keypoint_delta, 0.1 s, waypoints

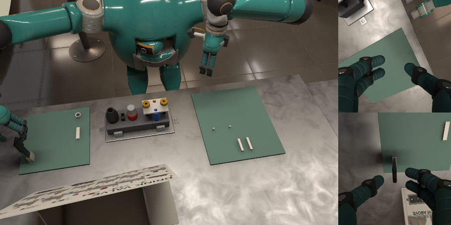R -458 672 378, 0 100 0, 98 0 17, 33, tips 0 -26 146, 12 24 146, -12 25 146. L 137 624 621, 0 100 0, 38 0 93, 30, tips 0 24 145, 12 -23 146, -12 -23 147. Base. Camera 821, 1 82 57, 100 -1 0

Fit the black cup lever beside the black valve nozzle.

R500510500496500499504500501t500500500i500500500m500500500 L500501501500500504498500495t500500500i500499500m500499500 B500500500
